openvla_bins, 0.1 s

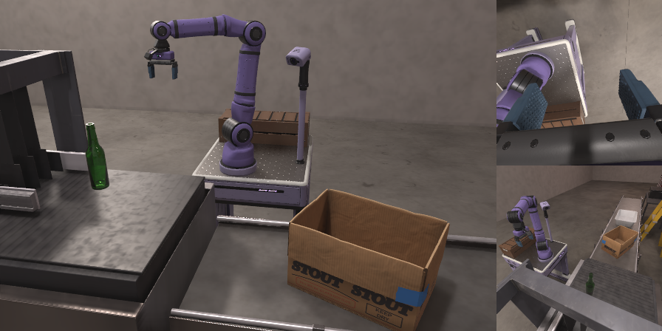R -371 -393 1815, -1 93 37, -98 -8 18, 94. Camera 654, -1 -91 -41

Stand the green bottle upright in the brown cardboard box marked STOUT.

125 135 116 119 128 132 255
